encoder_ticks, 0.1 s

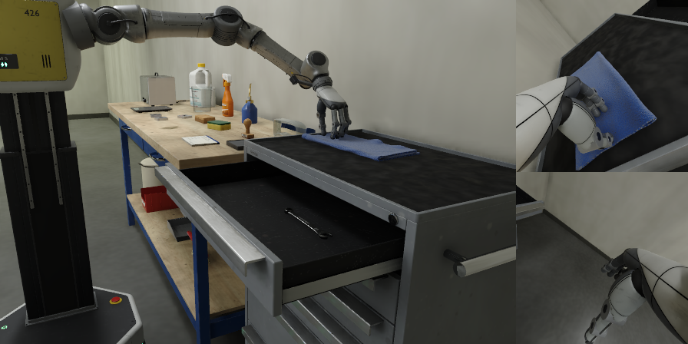R joints 91 80 -66 132 -103 81 -105, 479 -201 361, 0 0 -100, 100 0 0, 104, tips 9 -10 133, 25 112 135, 7 113 135, -11 113 131. L joints 4 95 -52 55 -7 37 103, 433 833 129, 1 0 -100, -100 -6 -1, 39, tips 14 -23 134, 25 -79 135, 6 -79 135, -11 -80 132. Torso joints 814. Camera 1473 69 361, -86 43 -27, 44 90 0
3085,2961,1293,3547,878,2966,853,104,9,-10,133,25,112,135,7,113,135,-11,113,131,2095,3132,1456,2668,1963,2474,3216,39,14,-23,134,25,-79,135,6,-79,135,-11,-80,132,814

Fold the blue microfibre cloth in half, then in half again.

3085,2959,1293,3546,878,2967,853,104,9,-10,133,25,112,135,7,113,135,-11,113,131,2097,3127,1454,2664,1961,2475,3215,40,14,-23,134,25,-79,135,6,-79,135,-11,-79,132,814
